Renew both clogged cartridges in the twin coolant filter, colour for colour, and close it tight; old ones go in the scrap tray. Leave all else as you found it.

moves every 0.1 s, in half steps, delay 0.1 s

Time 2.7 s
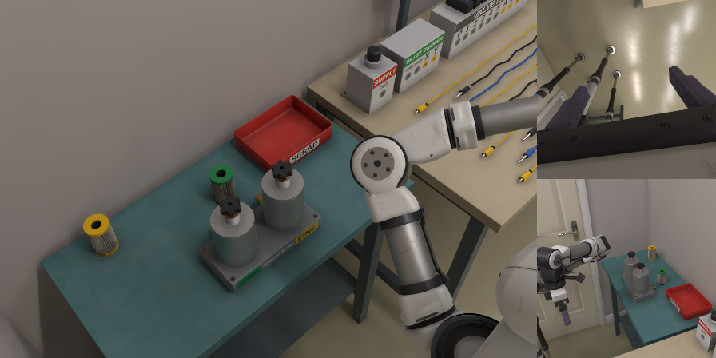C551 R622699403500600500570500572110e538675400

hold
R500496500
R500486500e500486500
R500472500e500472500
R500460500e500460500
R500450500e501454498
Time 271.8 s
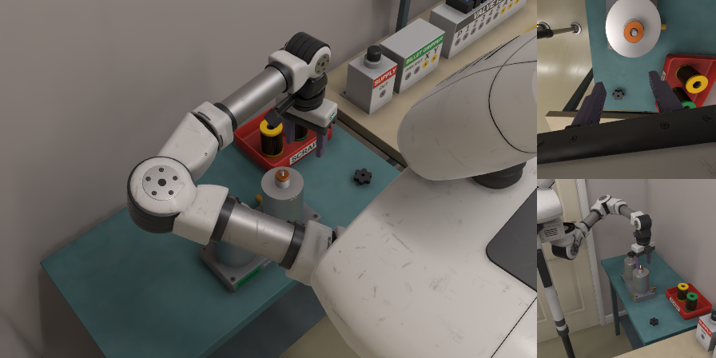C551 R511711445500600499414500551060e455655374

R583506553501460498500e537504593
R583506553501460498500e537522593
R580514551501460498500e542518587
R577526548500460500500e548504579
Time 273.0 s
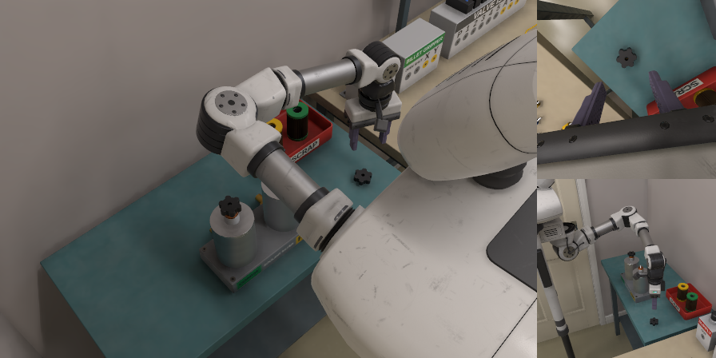C551 R545739468500600499405500469060e475662414

R500590500500460500500
R503584500502462501500
R501570498503466500500
R500554500503474500500
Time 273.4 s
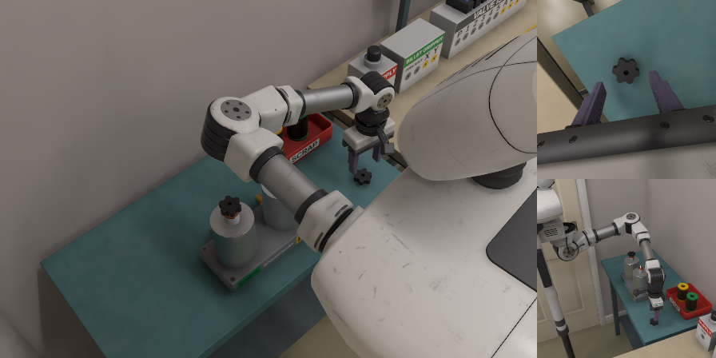C551 R545757468500600499417500444060e476671418

R497536500500484500500
R500524500
R500516500500500500500
R500512500
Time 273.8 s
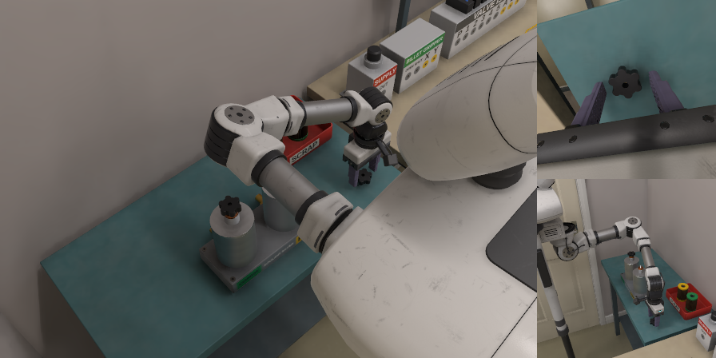C551 R545766468500600500425500434060e476675419

R500512500
R502510501
R502506501
R500502500
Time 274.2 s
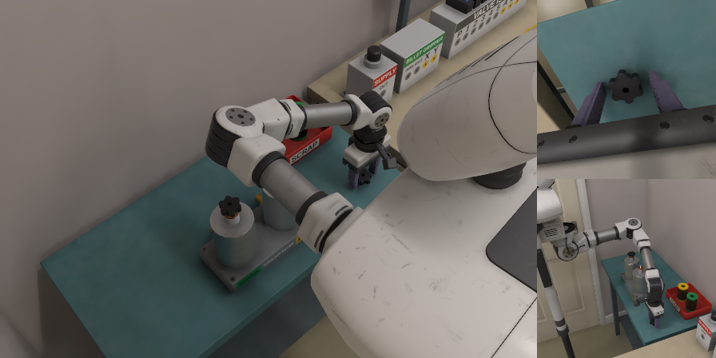C551 R545769468500600500425500434060e477677419

hold
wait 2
R499502502500500500460
R499502504500500500460
R500502503500500500460
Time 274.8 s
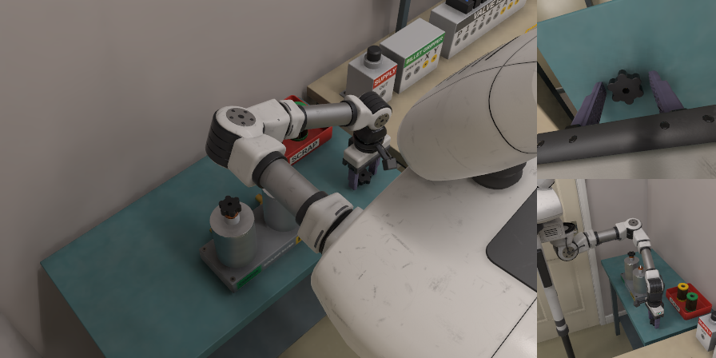C551 R545769468500600500425500434060e477677419

R502500501500500500460
R500500500500500500460
hold
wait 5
R500492500
